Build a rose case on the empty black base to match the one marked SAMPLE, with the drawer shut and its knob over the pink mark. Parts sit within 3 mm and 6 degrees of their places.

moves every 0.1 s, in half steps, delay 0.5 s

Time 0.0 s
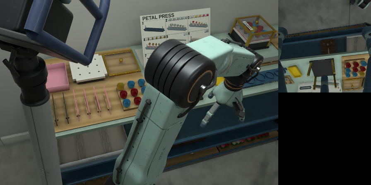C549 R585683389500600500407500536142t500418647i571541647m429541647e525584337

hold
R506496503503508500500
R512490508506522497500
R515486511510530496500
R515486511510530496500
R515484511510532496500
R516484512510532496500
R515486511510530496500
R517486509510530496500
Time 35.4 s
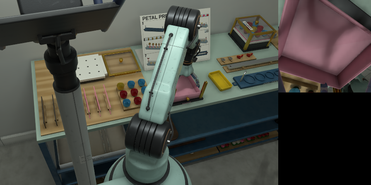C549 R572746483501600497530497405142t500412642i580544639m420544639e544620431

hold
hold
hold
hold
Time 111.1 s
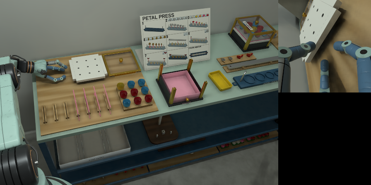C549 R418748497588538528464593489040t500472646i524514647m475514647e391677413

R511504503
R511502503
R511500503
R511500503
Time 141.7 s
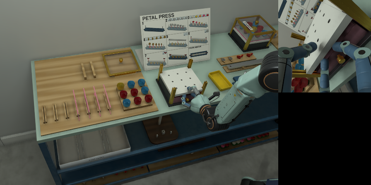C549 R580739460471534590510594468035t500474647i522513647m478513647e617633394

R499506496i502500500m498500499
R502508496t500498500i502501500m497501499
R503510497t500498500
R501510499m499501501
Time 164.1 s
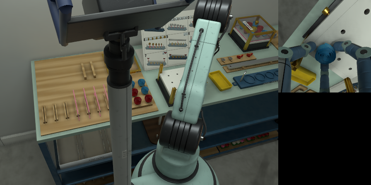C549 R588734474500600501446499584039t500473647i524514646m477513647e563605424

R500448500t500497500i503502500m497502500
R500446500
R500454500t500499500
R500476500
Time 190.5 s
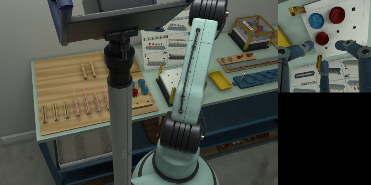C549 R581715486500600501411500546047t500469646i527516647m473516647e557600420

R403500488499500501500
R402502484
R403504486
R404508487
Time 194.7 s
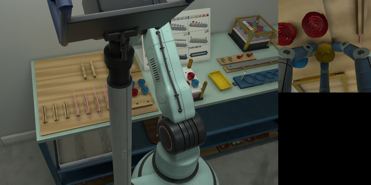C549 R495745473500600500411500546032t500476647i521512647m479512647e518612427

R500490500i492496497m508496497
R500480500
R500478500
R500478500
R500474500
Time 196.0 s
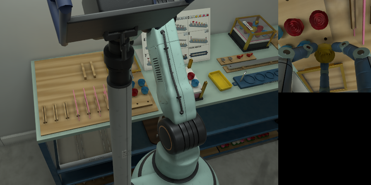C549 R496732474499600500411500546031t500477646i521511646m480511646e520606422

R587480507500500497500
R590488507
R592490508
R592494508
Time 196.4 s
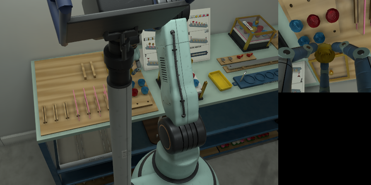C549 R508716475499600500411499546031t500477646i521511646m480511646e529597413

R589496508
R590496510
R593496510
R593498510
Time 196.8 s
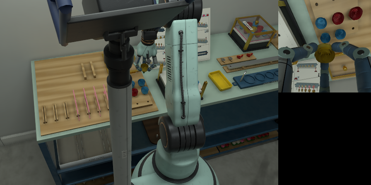C549 R525713477500600500411500546031t500477646i521511646m480511646e535594411

R589498508
R587506507
R586516508
R563532507
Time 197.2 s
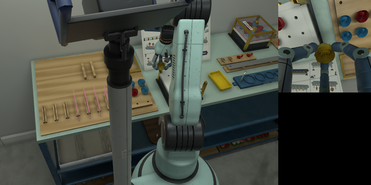C549 R547711479500600500411500546031t500477646i521511646m480511646e544594412

R541544506
R518544502t500506498m507495497
R506536500
R500520500
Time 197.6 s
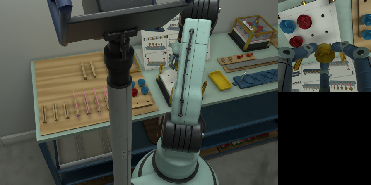C549 R565712481500600500411500546031t500477646i521511646m480511646e549595414

hold
hold
R500512500
R501526501
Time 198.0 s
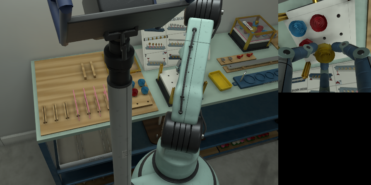C549 R572721482500600500411500546031t500477646i521512646m480511646e554600419

R501530501
R500528503
R500518500
hold
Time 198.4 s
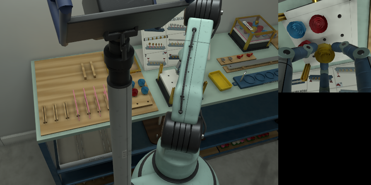C549 R572723482500600500411500546031t500477646i520512646m480511646e554601421

hold
hold
R500502500
R500506500
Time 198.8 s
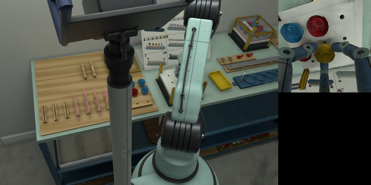C549 R572729482500600500411500546031t500477646i520512646m480511646e555604424

R500508500
R500510500
R500510500
R500510500
R499508501
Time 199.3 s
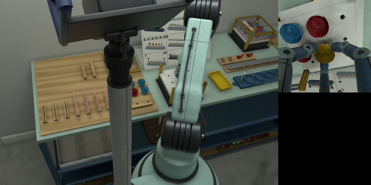C549 R573729482500600500411500546031t500477646i520512646m480511646e555604424

R499508501
R500508503
R500508503
R500506500501500501500
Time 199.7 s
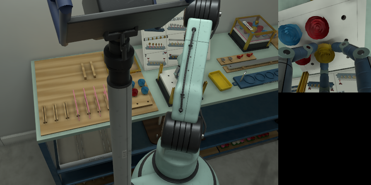C549 R573732482500600500411500546031t500477646i520512646m480511646e555605426

R500500500500500500500i493495497m508496497
hold
hold
hold
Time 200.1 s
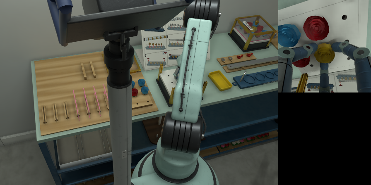C549 R572733483500600500411500546031t500477646i520512646m480511646e555606427

hold
hold
Ri494496498m506496498
Rt500502499i497498499m503498499
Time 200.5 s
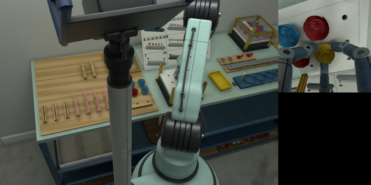C549 R572733483500600500411500546031t500477646i521511646m480511646e555606427

Rt500499500i501500500m499500500
Rt500497500i502501500m498501500
Rt500497500i503502500m497502500
hold
hold
Rt500499500m499501500
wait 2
R500498500t500503500i497499500m504498500
R500488500t500510500i495498500m505498500
R501476499t500502500i500501500m499501500
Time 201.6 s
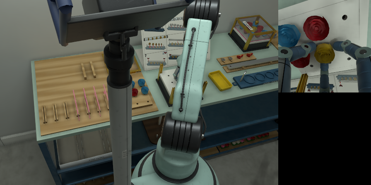C549 R572733483500600500411500546039t500472646i524513647m476513647e555606427

R501468499t500496500
R501466499t500495500i501500500
R501462499t500495500i503501500m497501500
R499452499t500497500m497501500
R500446500t500497500i503502500
R500448503
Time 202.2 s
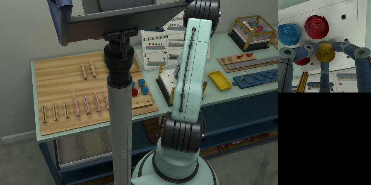C549 R572731483500600500411500546033t500477647i522513647m479513647e555605425

R500466503m499501500
R500490500
hold
R500500500
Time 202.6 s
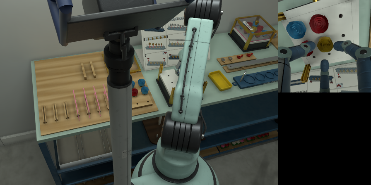C549 R573722482500600500411500546042t500471647i525514647m475514647e554601421

hold
R489498499501500501500
R475498499
R455496498
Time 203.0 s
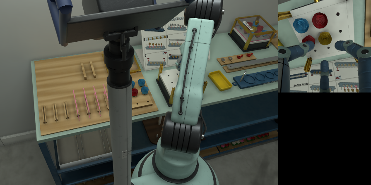C549 R573715483500600500411500546046t500469647i527516647m473515647e553598417

R438496497t500499500i501500500
R421496496
R410496496
R405498494
R406500491
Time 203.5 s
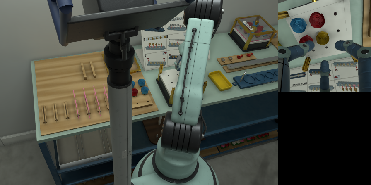C549 R570714483500600500411499546046t500469647i527516647m473516647e552598417

R404508493
R403516494
R408526494
R415534493
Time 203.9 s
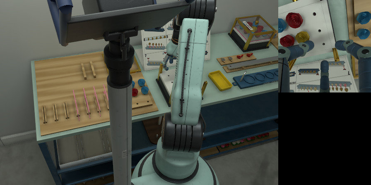C549 R554713482500600501411500546047t500468647i527516647m473516647e546596414

R418546493
R424554496
R438560497
R458560495
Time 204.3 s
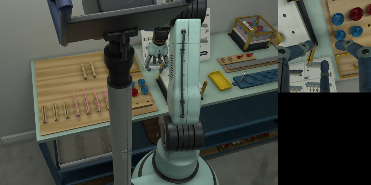C549 R530716480500600501411500546047t500468647i527516647m473516647e536596414

R476552497
R489540499
R494522500
R497506500
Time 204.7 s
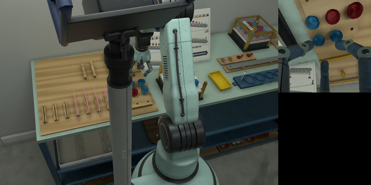C549 R515725478500600500411500546047t500468647i527516647m473516647e530601419

R500500500
hold
hold
R500508500
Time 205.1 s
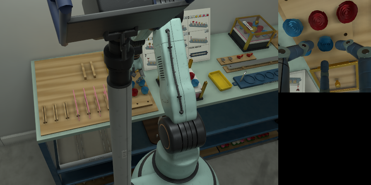C549 R508736478500600500411500546047t500468647i527516647m473516647e526607424

R500518500
R500524500
R500524500
R500526500
R500526500
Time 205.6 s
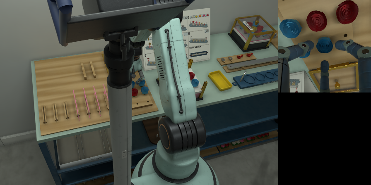C549 R508737478500600500411500546047t500468647i527516647m473516647e525607425

R500518500
hold
hold
hold
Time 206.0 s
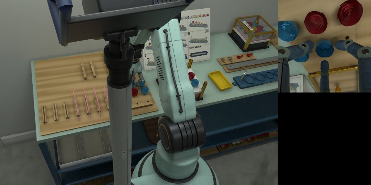C549 R508741478500600500411500546047t500468647i527516647m473516647e525610427

Rt500506500i495497500m505497500
hold
R501500499t500506500i495497500m505497500
Rt500506500i495497500m505497500
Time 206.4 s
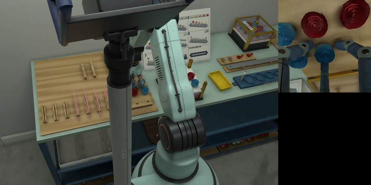C549 R508745478500600500411500546047t500468647i527516647m473516647e524612429

Rt500505500i495497500m505497500
Rt500506500i495497500m502498500
Rt500503499i495497498m505497498
Rt500506496i491495495m509495495
Rt500507496i491495495m510494495
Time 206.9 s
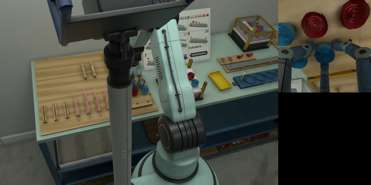C549 R508745477500600500411500546036t500474647i523513647m478513647e524612429

Rm509495496
hold
hold
R500492500
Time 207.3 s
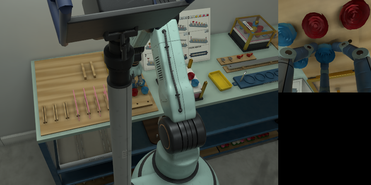C549 R508745477500600500411500546031t500477648i521512648m479512647e524612429

R500482500
R500476500
R500474500
R501472501
R503468500
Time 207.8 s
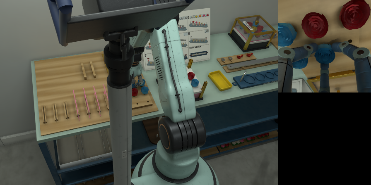C549 R508745477500600500411500546030t500477646i520512647m480512647e524612429

R506454500
R511440498
R524430494
R540426491
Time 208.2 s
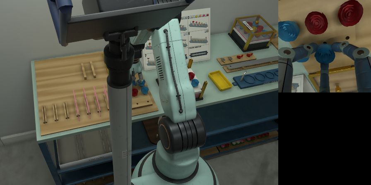C549 R508740477500600500411499546030t500477646i520512647m480512647e525609427

R556434487
R570442488
R580460484
R583476481
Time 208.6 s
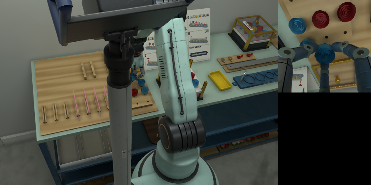C549 R510729477500600501411499546030t500477646i520512647m480512647e527604421

R587484480
R590486480
R590490480
R587498480
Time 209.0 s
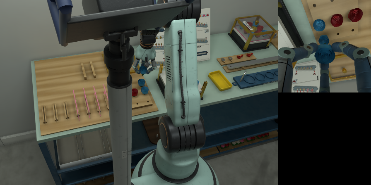C549 R523715475499600501411499546030t500477646i520512647m480512647e534595412

R587506480499500499500
R583518481
R560534486
R536546492
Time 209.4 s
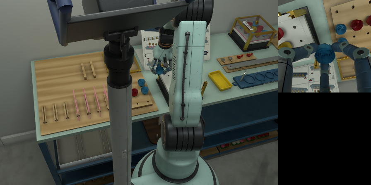C549 R542712471499600501411499546030t500477646i520512647m480512647e541591406

R516544496
R506532500
R503518500
R500506500
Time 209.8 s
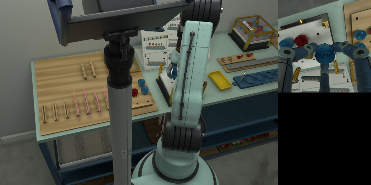C549 R561714467499600500411499546030t500477646i520512646m480512647e547591405

hold
hold
R500512503
R500524503
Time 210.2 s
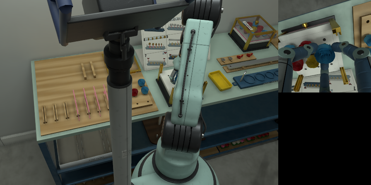C549 R564722466499600500411499546030t500477646i520512646m480512647e550594411

R500528503
R499524501
R500516500
R500506500
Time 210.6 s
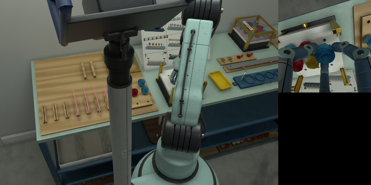C549 R564724466500600500411500546030t500477646i520512646m480512647e550595412

R500500500
hold
hold
R500504500
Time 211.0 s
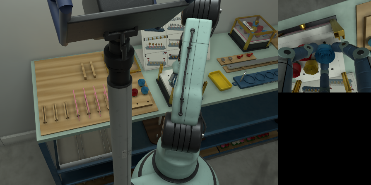C549 R564729467500600500411500546030t500477646i520512646m480512647e550597415

R500508500
R500510500
R501510501
R501510501
R500510500
R500508500
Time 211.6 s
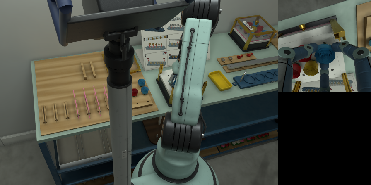C549 R564729467500600500411500546030t500477646i520512646m480512647e551597416

R500510500
R501510501
R501510501
hold
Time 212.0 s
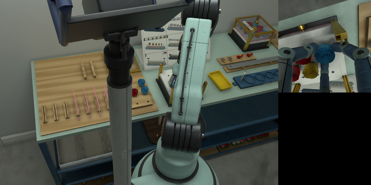C549 R564731467500600500411500546030t500477646i520512646m480512647e551598418

R500500500
hold
R500500500
hold
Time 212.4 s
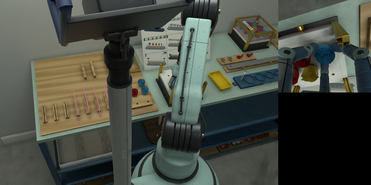C549 R564734467500600500411500546030t500477646i520512646m480512647e551600419

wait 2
Rt500504499i495497498m506497498
Rt500501500i499499500m501499500
Rt500498500i501501500m499501500
Rt500497500i503502500m497502500
Rt500497500
Rm498501500
Rm498501500
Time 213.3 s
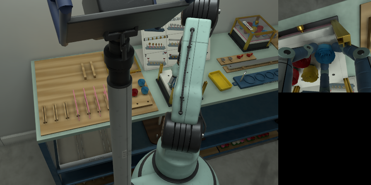C549 R564734467500600500411500546032t500477647i521512647m479512647e551599419

Rt500499500
hold
Rt500499500
R500496500t500505500i495498500m505497500
R499484501
R499474501t500499500i501501500m499500500
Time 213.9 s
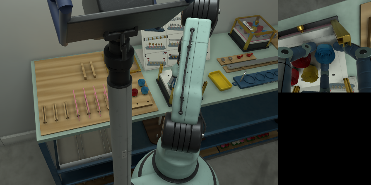C549 R564734467500600500411500546039t500473647i524514647m476514647e551600419

R500470500t500496500
R501464499t500494499i505502499m495502499
R500454500t500497500i503501500m497502500
R499446499t500497500i503502500m497502500
R499446499
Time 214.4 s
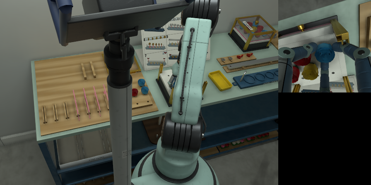C549 R564731467500600500411500546033t500476647i521513647m479513647e551599418

R501454499i501501500
R501474499
R501492501
hold
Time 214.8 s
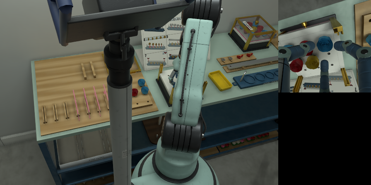C549 R564722467500600500411500546043t500470647i525514646m474515647e550595413

hold
R486500499
R468498497
R448496493
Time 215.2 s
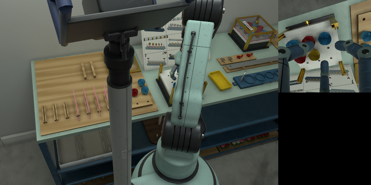C549 R564714467500600500411500546046t500469647i527516647m473516647e549591407

R432496491
R418496491
R410496490500500500500
R404498490
